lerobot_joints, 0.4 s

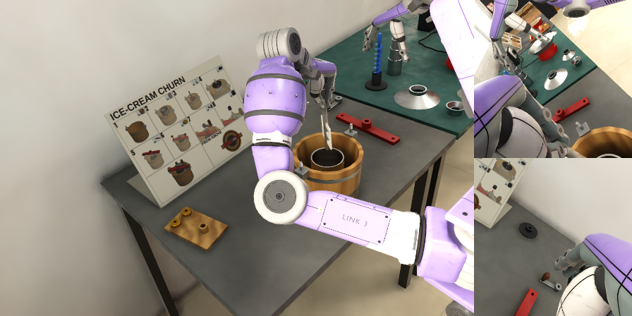R joints 133 44 -45 101 -109 114 -136, 540 -214 1077, 0 0 -100, 100 0 0, 96, tips 15 -12 123, 21 106 124, 4 106 125, -13 107 122. L joints 131 30 -49 84 109 -93 -25, 524 51 1060, 5 -10 -99, -5 99 -10, 0, tips 19 -42 123, 25 -50 126, 4 -53 125, -10 -43 56. Torso joints 246. Base. Camera -17 679 1557, 66 -44 -61, -64 -76 -14
{"right_j1.pos": 133.0, "right_j2.pos": 44.3, "right_j3.pos": -45.5, "right_j4.pos": 101.3, "right_j5.pos": -109.0, "right_j6.pos": 114.0, "right_j7.pos": -135.8, "right_grip.pos": 100, "right_thumb_x.pos": 14.9, "right_thumb_y.pos": -12.0, "right_thumb_z.pos": 123.1, "right_index_x.pos": 21.1, "right_index_y.pos": 105.6, "right_index_z.pos": 124.2, "right_middle_x.pos": 3.9, "right_middle_y.pos": 106.3, "right_middle_z.pos": 125.3, "right_ring_x.pos": -12.6, "right_ring_y.pos": 106.7, "right_ring_z.pos": 121.6, "left_j1.pos": 130.7, "left_j2.pos": 30.4, "left_j3.pos": -49.5, "left_j4.pos": 84.1, "left_j5.pos": 108.5, "left_j6.pos": -93.2, "left_j7.pos": -25.1, "left_grip.pos": 0, "left_thumb_x.pos": 19.4, "left_thumb_y.pos": -41.7, "left_thumb_z.pos": 122.6, "left_index_x.pos": 24.8, "left_index_y.pos": -50.3, "left_index_z.pos": 125.8, "left_middle_x.pos": 4.3, "left_middle_y.pos": -53.2, "left_middle_z.pos": 125.3, "left_ring_x.pos": -10.5, "left_ring_y.pos": -43.5, "left_ring_z.pos": 55.8, "t1.pos": 246.1, "forward.pos": 0.0, "left.pos": 0.0, "turn_left.pos": 0.0}

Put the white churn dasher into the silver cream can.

{"right_j1.pos": 132.9, "right_j2.pos": 44.4, "right_j3.pos": -45.5, "right_j4.pos": 101.4, "right_j5.pos": -109.0, "right_j6.pos": 114.0, "right_j7.pos": -135.8, "right_grip.pos": 100, "right_thumb_x.pos": 14.9, "right_thumb_y.pos": -12.0, "right_thumb_z.pos": 123.1, "right_index_x.pos": 21.1, "right_index_y.pos": 105.6, "right_index_z.pos": 124.2, "right_middle_x.pos": 3.9, "right_middle_y.pos": 106.3, "right_middle_z.pos": 125.3, "right_ring_x.pos": -12.6, "right_ring_y.pos": 106.7, "right_ring_z.pos": 121.6, "left_j1.pos": 124.6, "left_j2.pos": 30.7, "left_j3.pos": -49.4, "left_j4.pos": 87.5, "left_j5.pos": 108.3, "left_j6.pos": -91.3, "left_j7.pos": -29.4, "left_grip.pos": 0, "left_thumb_x.pos": 16.7, "left_thumb_y.pos": -55.0, "left_thumb_z.pos": 116.9, "left_index_x.pos": 20.9, "left_index_y.pos": -39.6, "left_index_z.pos": 121.5, "left_middle_x.pos": 5.0, "left_middle_y.pos": -43.7, "left_middle_z.pos": 120.3, "left_ring_x.pos": -10.5, "left_ring_y.pos": -43.6, "left_ring_z.pos": 55.8, "t1.pos": 246.0, "forward.pos": 0.0, "left.pos": 0.0, "turn_left.pos": 0.0}
